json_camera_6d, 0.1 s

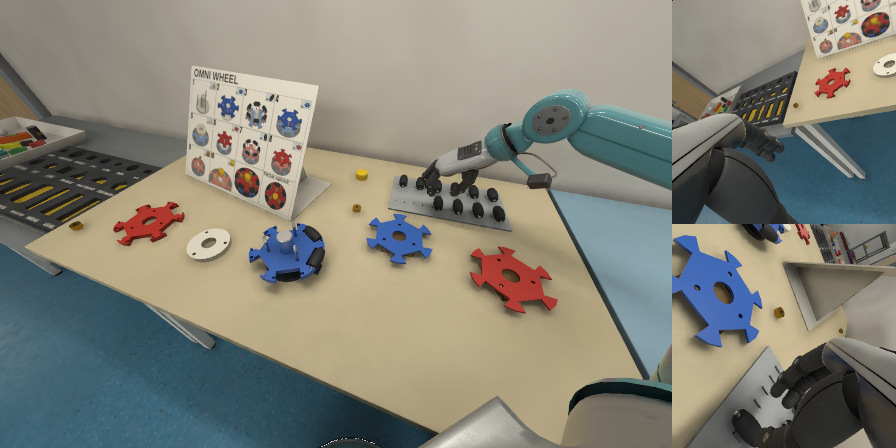R 254 -79 528, 14 45 88, -95 -18 24, 31, tips 15 24 125, 24 70 126, 6 70 126. L -482 125 37, 0 72 70, 38 64 -66, 96, tips 15 12 123, 21 -106 124, 4 -106 125. Base. Head -23 44. Camera 383, 0 -72 -70
{"right": {"position": [0.254, -0.079, 0.528], "rotation": [-0.265, 0.874, -0.407, -0.954, -0.175, 0.245], "gripper": 0.031, "thumb": [0.015, 0.024, 0.125], "index": [0.024, 0.070, 0.126], "middle": [0.006, 0.070, 0.126]}, "left": {"position": [-0.482, 0.125, 0.037], "rotation": [0.923, -0.268, 0.275, 0.384, 0.645, -0.661], "gripper": 0.096, "thumb": [0.015, 0.012, 0.123], "index": [0.021, -0.106, 0.124], "middle": [0.004, -0.106, 0.125]}, "base": [0.000, 0.000, 0.000], "head": [-0.394, 0.773]}

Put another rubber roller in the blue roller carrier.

{"right": {"position": [0.255, -0.077, 0.532], "rotation": [-0.268, 0.874, -0.406, -0.953, -0.177, 0.247], "gripper": 0.031, "thumb": [0.015, 0.024, 0.125], "index": [0.024, 0.071, 0.126], "middle": [0.006, 0.071, 0.126]}, "left": {"position": [-0.482, 0.125, 0.037], "rotation": [0.923, -0.268, 0.275, 0.384, 0.645, -0.661], "gripper": 0.096, "thumb": [0.015, 0.012, 0.123], "index": [0.021, -0.106, 0.124], "middle": [0.004, -0.106, 0.125]}, "base": [0.000, 0.000, 0.000], "head": [-0.391, 0.773]}
